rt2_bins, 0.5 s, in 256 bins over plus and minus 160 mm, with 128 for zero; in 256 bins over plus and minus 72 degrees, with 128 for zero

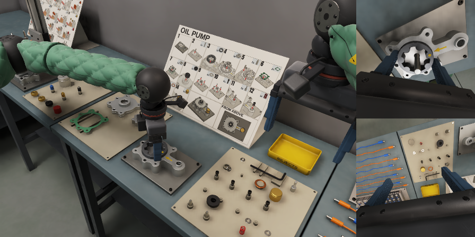R 665 -325 1080, 0 0 -100, 0 100 0, 110. L 666 35 833, 0 0 -100, -59 -81 0, 76. Base. Camera 251 -380 1388, 62 50 -61, 64 -77 3

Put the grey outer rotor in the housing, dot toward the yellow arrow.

0 128 128 128 128 128 128 0 128 128 125 128 128 128 43 128 128 128
